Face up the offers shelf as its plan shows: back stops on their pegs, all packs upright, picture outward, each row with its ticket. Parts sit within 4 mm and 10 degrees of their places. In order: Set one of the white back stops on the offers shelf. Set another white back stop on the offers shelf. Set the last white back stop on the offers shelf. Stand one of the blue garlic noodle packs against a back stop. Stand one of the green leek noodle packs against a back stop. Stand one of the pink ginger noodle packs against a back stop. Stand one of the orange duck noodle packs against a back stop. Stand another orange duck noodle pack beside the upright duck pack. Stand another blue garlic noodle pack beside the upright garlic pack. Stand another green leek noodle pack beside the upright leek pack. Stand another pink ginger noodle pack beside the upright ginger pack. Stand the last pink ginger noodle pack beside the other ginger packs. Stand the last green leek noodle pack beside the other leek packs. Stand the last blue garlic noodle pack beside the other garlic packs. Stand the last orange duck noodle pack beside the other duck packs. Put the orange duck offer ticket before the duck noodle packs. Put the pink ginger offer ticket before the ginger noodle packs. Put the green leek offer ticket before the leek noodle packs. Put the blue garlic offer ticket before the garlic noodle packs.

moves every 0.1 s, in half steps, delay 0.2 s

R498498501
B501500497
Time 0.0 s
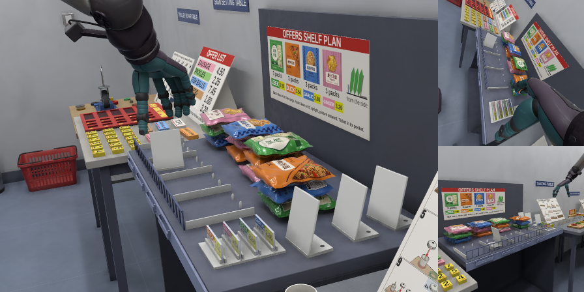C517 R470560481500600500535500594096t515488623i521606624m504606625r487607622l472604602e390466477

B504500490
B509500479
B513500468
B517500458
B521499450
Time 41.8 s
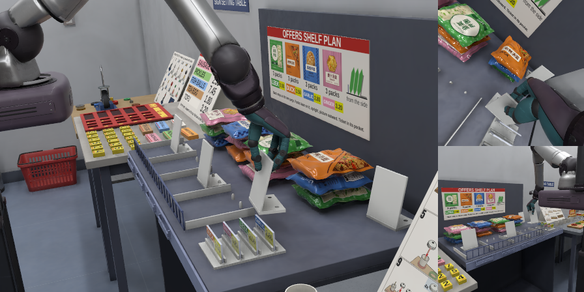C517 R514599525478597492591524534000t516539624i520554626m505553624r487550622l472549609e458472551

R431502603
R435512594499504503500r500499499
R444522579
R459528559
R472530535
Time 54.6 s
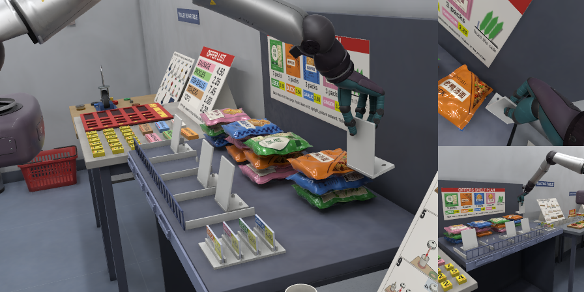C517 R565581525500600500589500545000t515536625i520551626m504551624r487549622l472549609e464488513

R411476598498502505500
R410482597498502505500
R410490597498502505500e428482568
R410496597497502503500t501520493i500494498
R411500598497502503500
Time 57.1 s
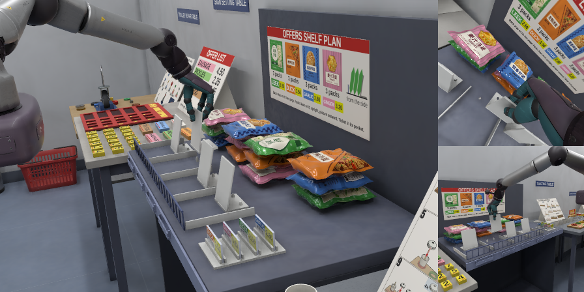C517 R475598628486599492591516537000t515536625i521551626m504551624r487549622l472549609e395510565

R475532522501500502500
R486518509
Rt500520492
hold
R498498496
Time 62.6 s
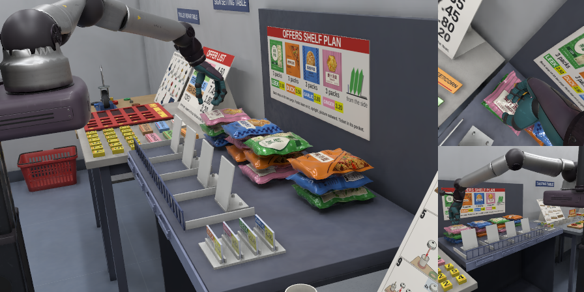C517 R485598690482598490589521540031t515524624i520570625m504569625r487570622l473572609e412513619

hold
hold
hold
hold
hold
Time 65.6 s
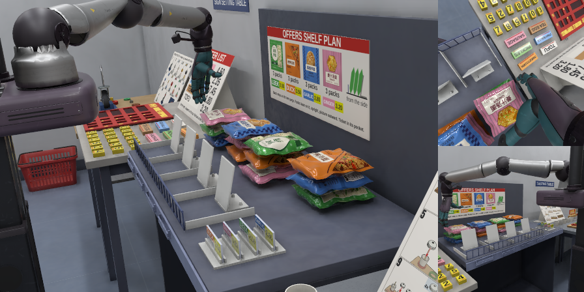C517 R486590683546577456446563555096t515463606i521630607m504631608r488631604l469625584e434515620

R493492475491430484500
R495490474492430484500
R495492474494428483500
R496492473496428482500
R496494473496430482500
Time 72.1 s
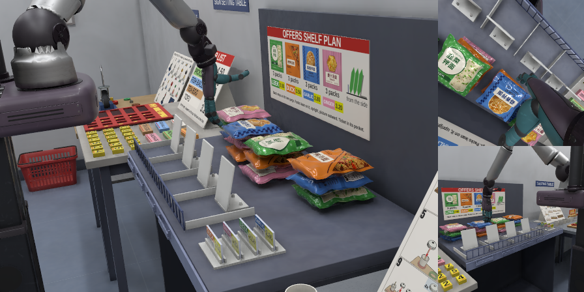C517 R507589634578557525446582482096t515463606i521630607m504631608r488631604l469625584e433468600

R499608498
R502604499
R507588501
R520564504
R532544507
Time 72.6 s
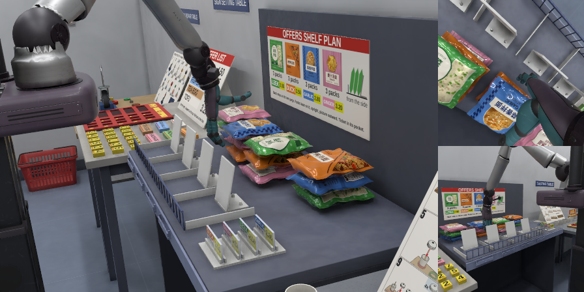C517 R507608634578557525445582482096t515463606i521630607m504631608r488631604l469625584e443482605

R545524512
R552510513
R556502516
R557496518
R551494514
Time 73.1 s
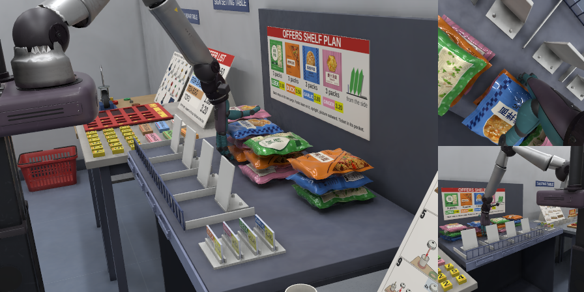C517 R516616637578557526445582482096t515463606i521630607m504631608r488631604l469625584e450490605

R540488510
R512470501m500499500
R484446494e478458495
R476412491e464430488
R479392492e461420478
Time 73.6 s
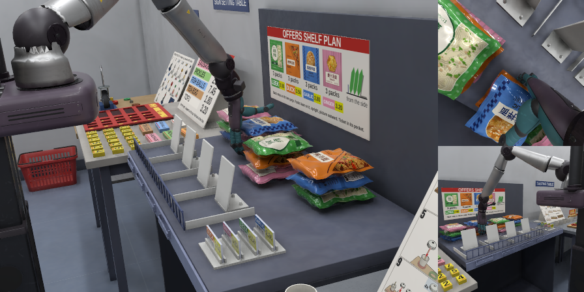C517 R524614639578558526445582482096t515463606i521630607m504631608r488631604l469625584e453490603

R489390494e466424474
R495404494e472438473
R497426495e477454480
R497448497
R497470497
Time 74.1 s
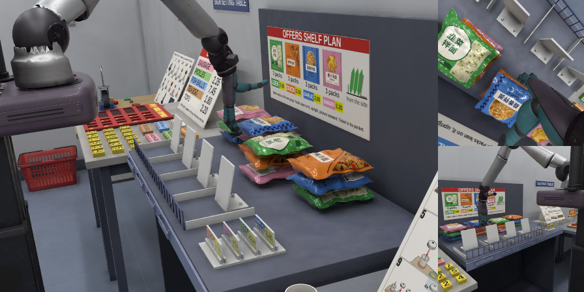C517 R520593638578557526445582482096t515463606i521630607m504630608r488631604l469625584e446475598

hold
hold
hold
R500496471
R501494440
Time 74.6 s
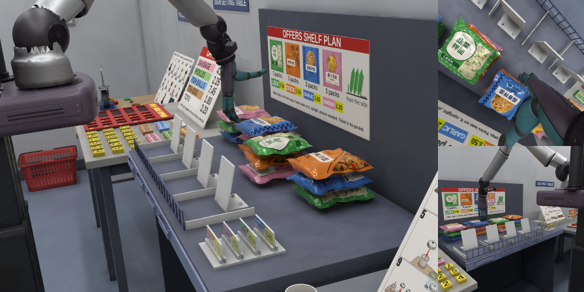C517 R520588638578558526445582482096t515463606i521630607m504630608r488631604l469625584e444473597

R500490401e525460440
R499488375e535452418
R499488359e541450402
R497490356e539454398
R497494365e535462404
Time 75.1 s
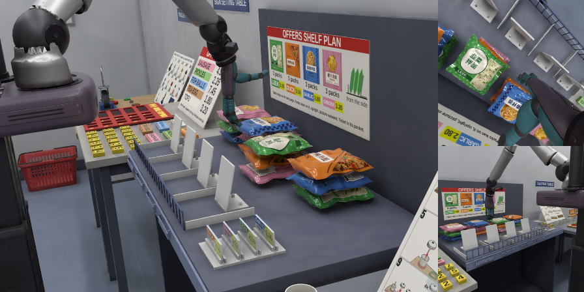C517 R521587619578557526446582482096t515463606i521630607m504630608r488631604l469625584e449465585

R497498378e530472411
R498502400e526482427
R497506418e521490442
R499510441e519498460
R499512461e517502475
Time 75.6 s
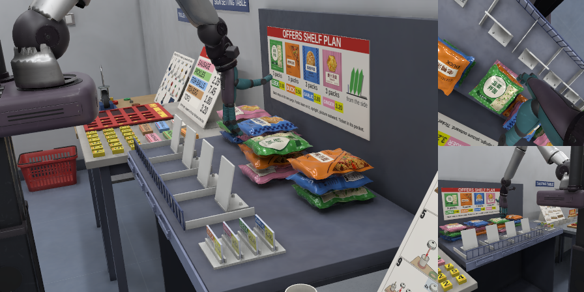C517 R520587595578557526446582482096t515463606i521630607m504630608r488631604l469625584e456459567

R499508478e512504488
Re506502495
hold
R498500496
hold
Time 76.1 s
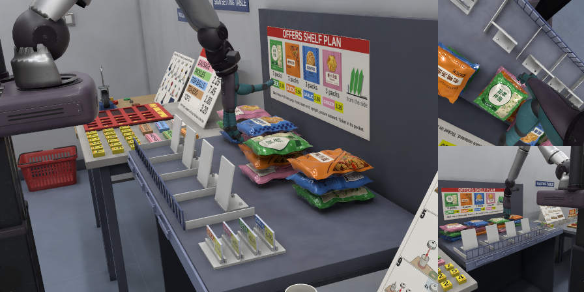C517 R520589590578557526445582482096t515463606i521630607m504630608r488631604l469625584e458459564

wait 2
R502530499
R503564501
R503598501
R502610499
R504604500
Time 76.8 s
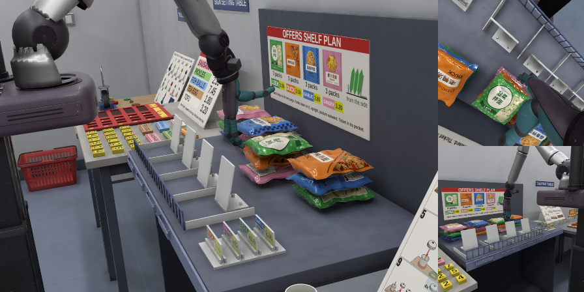C517 R521597590578558526445582482096t515463606i521630607m504630608r488631604l469625584e462465568

R509590500
R522564505
R533544509
R547522511
R554510512
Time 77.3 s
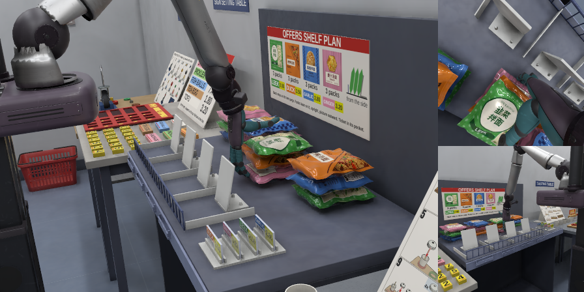C517 R524615591578558526445582482096t515463606i521630607m504631608r488631604l469625584e471480575

R559500513
R558498515
R553496515
R542490514
R512472503m500499501
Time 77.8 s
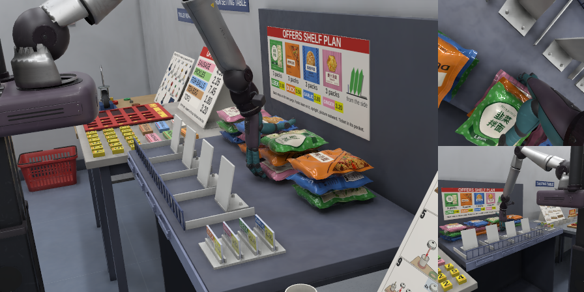C517 R536616594578558526445582482096t515463606i521630607m504631608r488631604l469625584e476485570

R483448492
R475414489m500498501
R481392491m500499500e453416475
R489388496e453422469
R494402496m500501500e458434471
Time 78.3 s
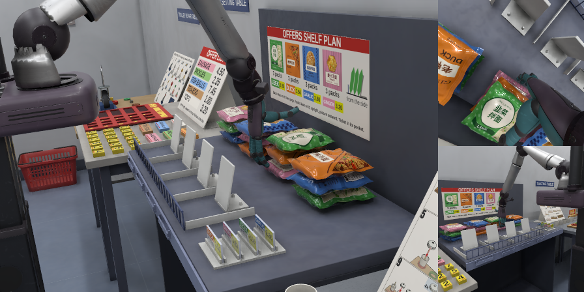C517 R536604594578557526446582482096t515463606i521630607m504630608r488631604l469625584e472475567

R494426496e470454474
R496448495e478468481
R497470497e489484490
Re496494495
hold
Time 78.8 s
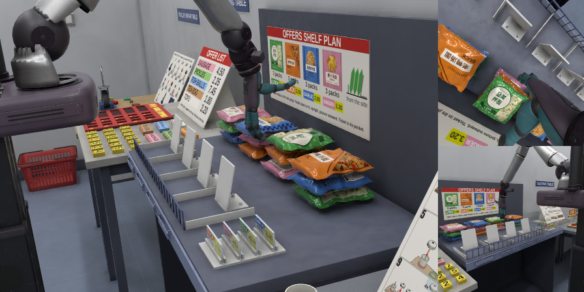C517 R535589594578558526445582482096t515463606i521630607m504631608r488631604l469625584e465465562

R499498498
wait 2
R480500500499516503500
R465502505498534505500
R458502515497552508500
R464502521497564512500
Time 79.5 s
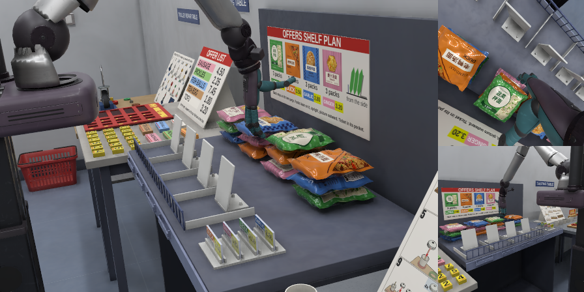C517 R534589594578558522444581485096t515463606i521630607m504631608r488631604l469625584e463464565

R473504528500572513500
R480504529500574515500
R486504531502576514500
R487502530502574514500
R492502530504574514500
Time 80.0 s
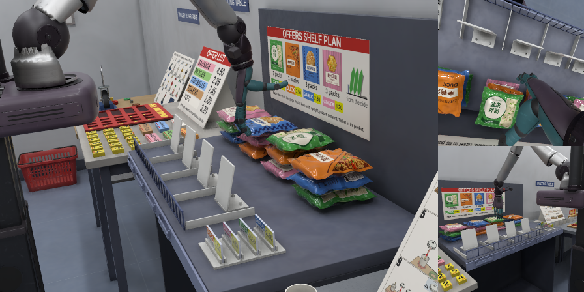C517 R527590598574565484436576513096t515463606i521630607m504631608r488631604l469625584e459468578

R494502529504574514500
R496502528508574512500
R497502528510574511500
R499504527511574510500
R499504527511574510500
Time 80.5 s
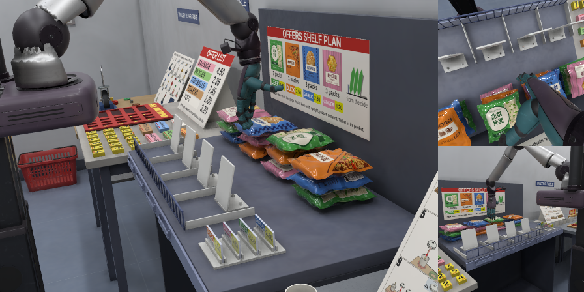C517 R525591603549573452446568549096t515463606i521630607m504631608r488631604l469625584e462476584

R501504526513574509500e518532509
R500502524513574509500e514528507
R502502523514574507500
R502504523515574504500
R504504522516574501500
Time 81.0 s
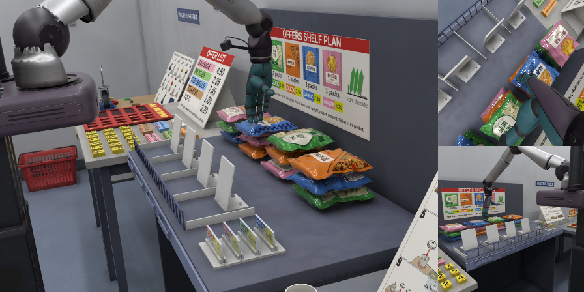C517 R524592609513580442476560577096t515463606i521630607m504631608r488631604l469625584e465482586

R502504523516574501500
R502504523516574501500
R503504521515574500500
R503504521516574497500
R502504519515574495500
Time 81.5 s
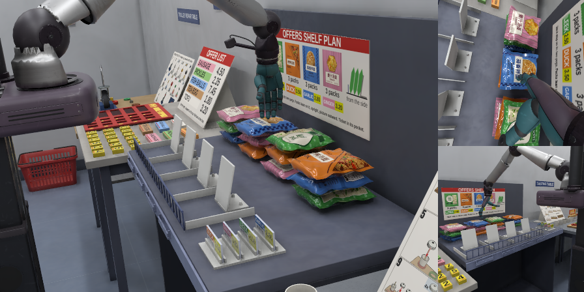C517 R524594615482586453521551584096t515463606i521630607m504631608r488631604l469625584e466483585

R500504520515574493500
R500504520514574491500e473490523
R501504522513574490500
R499504522511574490500
R498504521510574489500
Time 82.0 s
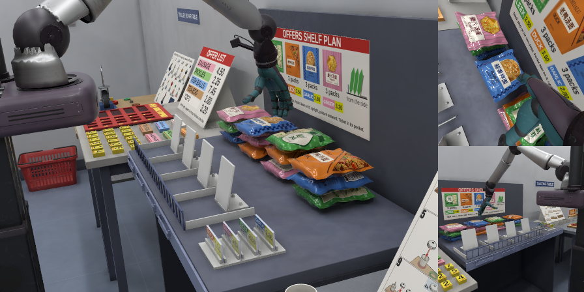C517 R524595621466591477564541565096t515463606i521630607m504631608r488631604l469625584e462480588

R498504521509574487500
R498506521508574488500
R499506522507574486500
R500506524505574487500
R498506525502574486500
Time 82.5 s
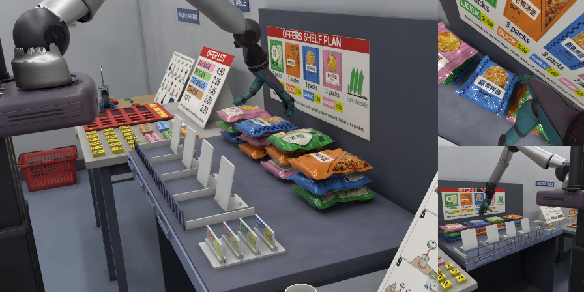C517 R524597627468595502592531523096t515463606i521630607m504631608r488631604l469625584e451481599

R500506524501574484500
R499506527500574485500
R500504529498574486500
R501506530497574484500e418616566
R503506530495576485500e436622552
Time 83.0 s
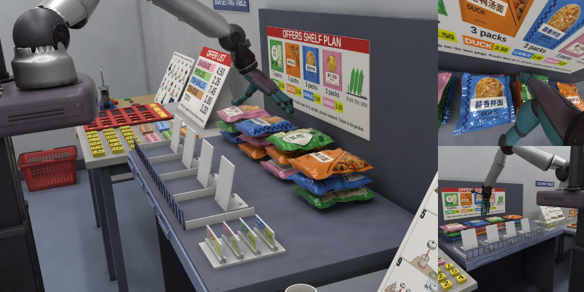C517 R525599633483597517593521471096t515463606i521630607m504631608r488631604l469625584e433495616

R503510530493576485500
R505510531492574488500
R507512530492570488500
R510512526493562490500
R511512524492552493500
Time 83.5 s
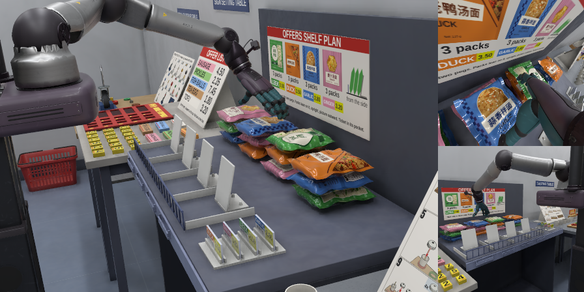C517 R526601640503599517566511426096t515463606i521630607m504631608r488631604l469625584e426518623

R511510519496540495500
R512508512497528497500
R509506505
hold
hold
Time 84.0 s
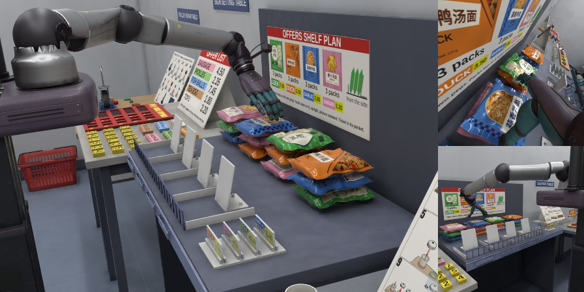C517 R529603644512599510539504408096t515463606i521630607m504631608r488631604l469625584e437528620

hold
hold
R497524497500502500500
R497548497501502502500
R496562495
R497554497
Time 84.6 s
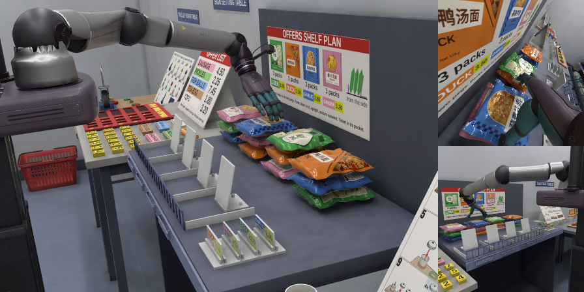C517 R529605645512599509537504407096t515463606i521630607m504631608r488631604l469625584e438530619

R497538497501490502500
R497522499497476503500
R499510498496456506500
R501502502493438510500e464484517
R500500500492424512500
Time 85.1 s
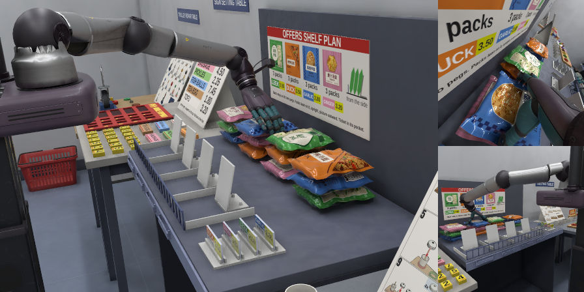C517 R529615645509599509544504410096t515463606i521630607m504631608r488631604l469625584e438534619

R498500501490418511500
R497498499488416508500i500499500
R496498500489416505500t499500500e472458511
R493498499492414502500
R495498498497414499500
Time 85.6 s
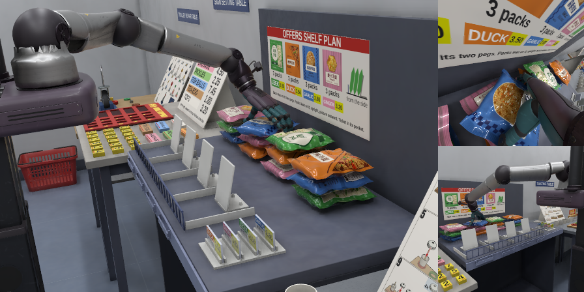C517 R529615645497600505585505447096t516463606i521630607m504631608r488631604l469625584e430526622

R494500496499414498500t498501501
R493500494500414500500i500499501
R493500494500414500500
R493500494502414499500t499501500
R494500496502414499500
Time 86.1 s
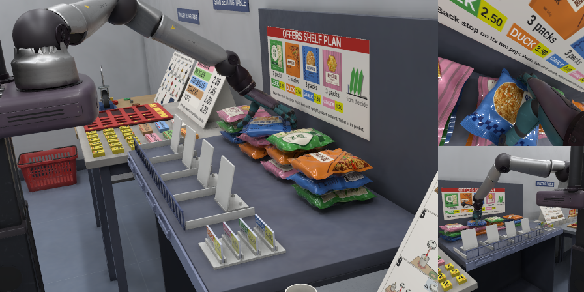C517 R528616645494600499600506507096t515464606i521630606m504631608r488631604l469625584e438507617

R494498496502414499500
R495496498504412498500i500498502
R497496497504412498500i500497502
R500496496504412498500
R502496495504412498500
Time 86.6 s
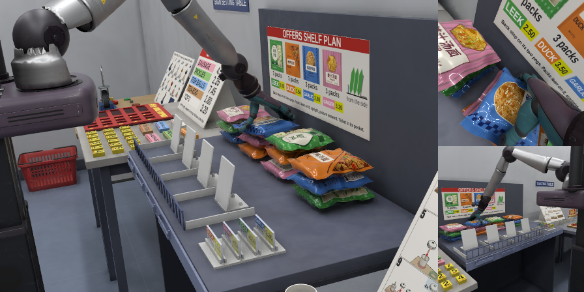C517 R526616645496600496576506565096t515463605i521631606m504631608r488631604l469625584e469494589

R503496492504414500500
R502496490504414500500t499502502i499498502
R504496489503414497500
R503498488504416494500
R503500488503418492500e521568468
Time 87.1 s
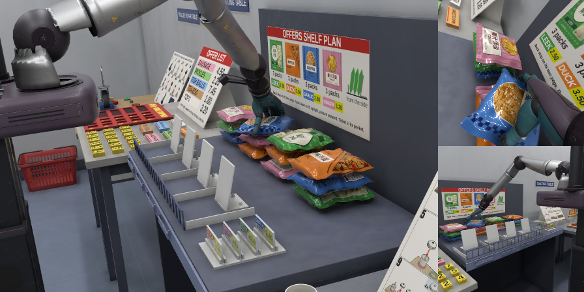C517 R526615645500600495522505597096t515463606i521630607m504631608r488631604l469625584e486506564

R503502488504424494500t500501501
R502500490504434494500i500499500
R500496491502448495500
R500480491501468497500i501500500
R499458494
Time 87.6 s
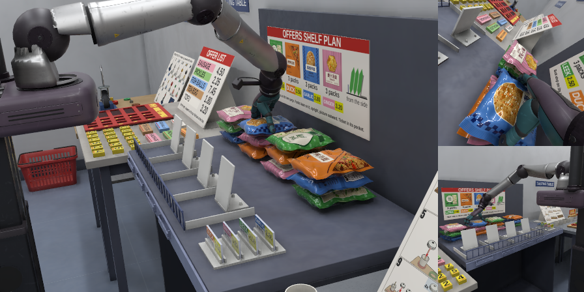C517 R527615644508600499468504595096t515464606i520629608m504631608r488631604l469625584e489517560

R499436494i501501500
R497426495500498500500t500499499i500501499
R498434496
R498450496
R498470496
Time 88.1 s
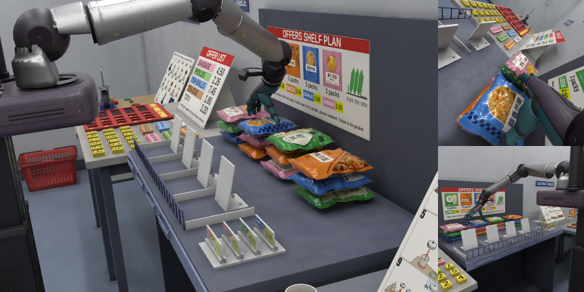C517 R527605643509600500458504591096t515464607i521629607m504631608r488631604l469625584e488510558

hold
R498494496
hold
hold
R492492497494486496500t501508507i500488510m500487510r500488510l502489511
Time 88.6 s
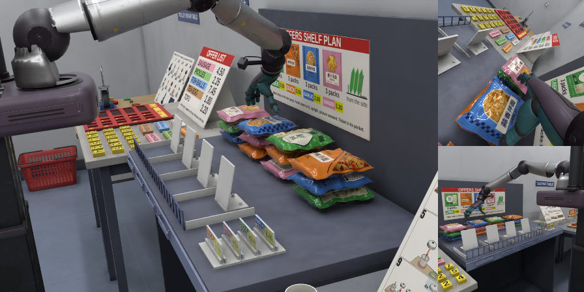C517 R527600643509600500458504591096t515464606i521630607m504631608r488631604l469625584e488507558

R484488494486470493500t500512510
R474482492479452488500i500488510m500487510r500489509l502489511
R467480491475444483500t500508506i500487508m500487508r500488508l500489508
R464478488473438479500t500505503i500487508m500488507r500489507l500484510
R463478486474436477500t500504503i500487507m500487505r500488506l500487508
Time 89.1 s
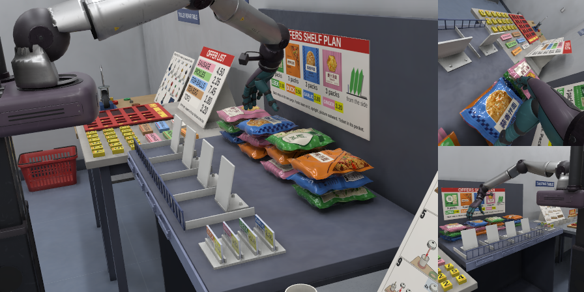C517 R524598642516598492439516578096t515475616i521616619m504615621r488617616l472610598e486505564

R462478485476436476500t500504502i500488504m500488502r500488503
R462480485477436473500t500505503i500488502m500489501r500489501l501492503
R463480482480436472500t500509504i500490500m500488500r500487500l501490503
R464480484484436470500t500513505m500488500r500488500l500491503
R463482482488436468500t500513504i500493499m500489500r500487500
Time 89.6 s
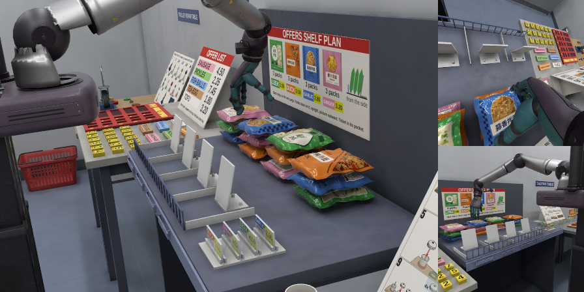C517 R517594639539591488417540538096t515483621i521594626m504596626r488597621l473592608e481495571

R462484480489436467500t500510502i500497500m500495500r500494500
R464486479494438468500t500512500i500496500m500496500r500496500l500499500
R465488481497440469500t500510500i500496500
R470492483498448472500t500509500
R474496486501456478500t501500500i500499500m500499500
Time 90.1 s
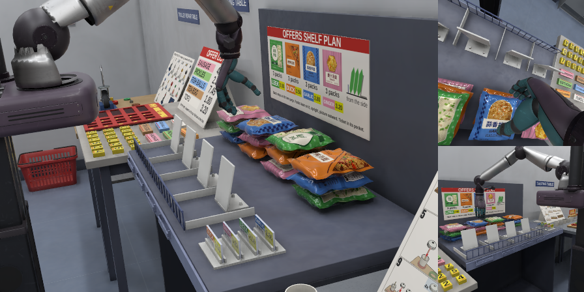C517 R511590636561579506421561496068t515503625i521587626m504585625r488586621l472587609e474482571

R481502487501468484500t500505500i500496500m500498500e489478490
R487504491501478488500t500502500i500499500m500500499
R492504493501486493500m500501500
Rt500501500i500499500m500501500
Rt500508500i500496500m500498500
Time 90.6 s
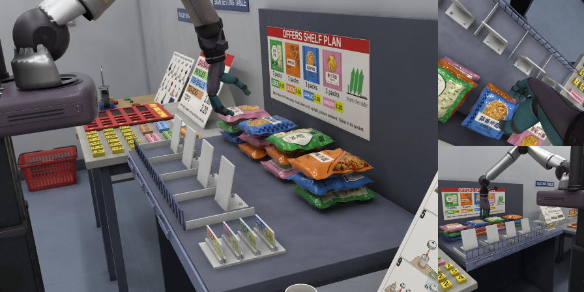C517 R507590635567571521432571479061t515508625i521584626m504584625r488585621l472587609e471476570

Rt500502500i500499500m500499500
Rt500508500i500497500m500498500
Rt500497499i500503500m500501500
hold
Rm500502500
R498500496t500498500
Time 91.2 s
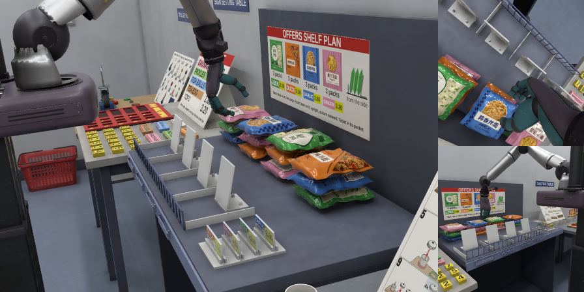C517 R507591635567570522433571478055t515512625i521582626m504583625r488585621l472587609e471476570

hold
hold
R504526498
R509552500500502500500
R513574500
R517574503
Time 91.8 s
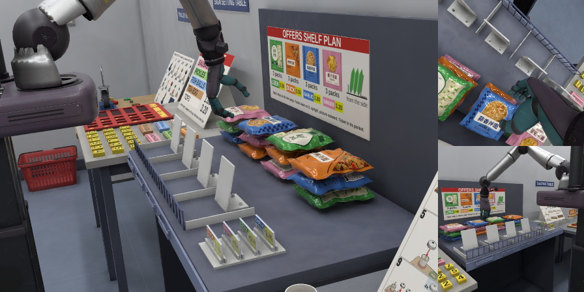C517 R508594635567571522433571478060t515509624i521584626m504584625r488585621l472587609e472479571

R526560503
R537538509
R547518511
R553506515
R556502516
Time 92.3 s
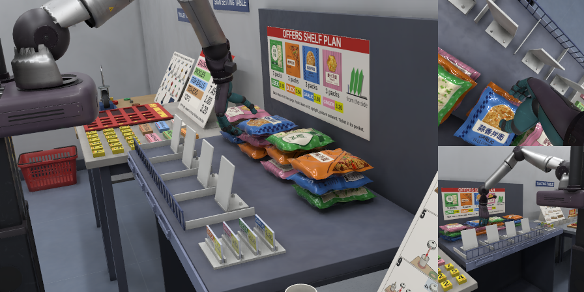C517 R514606637567571521433571478060t515509624i521584626m504585625r488585621l472587609e476489575

R556498516
R550496512503500497500
R540494510505500491500
R528492507505500487500
R520492506505500487500
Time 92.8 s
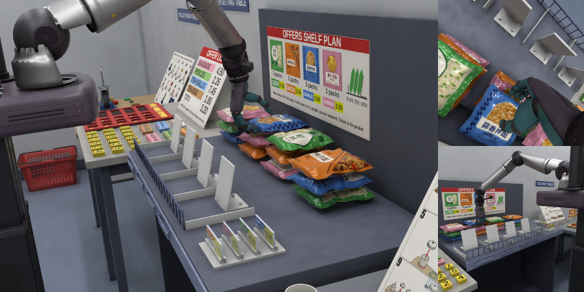C517 R525606640568570522434572479061t515509624i521585626m504585625r488585621l472587609e479495575

R512494503504500489500m500499500r500499500
R504496500502500495500
hold
hold
hold
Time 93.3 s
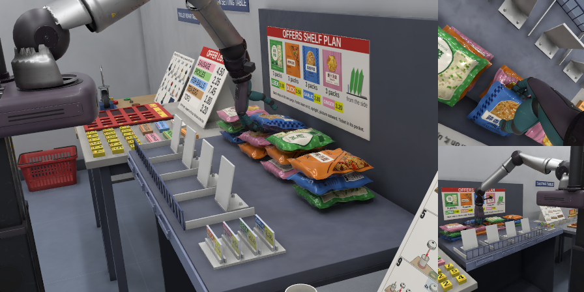C517 R528605642573565524438576481061t515509624i521584626m504585625r488586621l472587609e477495577

Rt500505500i500496500m500495500r500494500l500495500
Rr500495500
Rt500505500i500495500m500495500r500501500
Rt500504500i500495500m500495500r500503500l500503500
Rt500504500i500495500m500495500l500503500
Rt500504500i500495500m500501500
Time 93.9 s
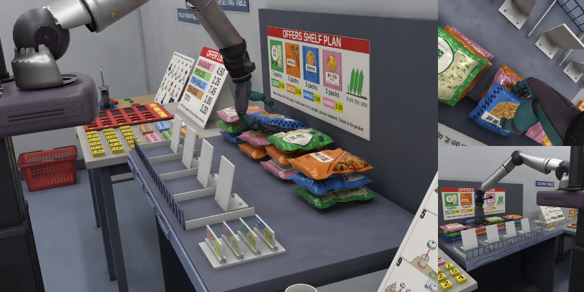C517 R528605642573565524438576481051t515514624i521580626m504580625r488583621l472583609e477495577

Rt500504500i500495500m500502500
Rt500504500i500498500
Ri500500499
Rt500503500i500501500
Rt500503500
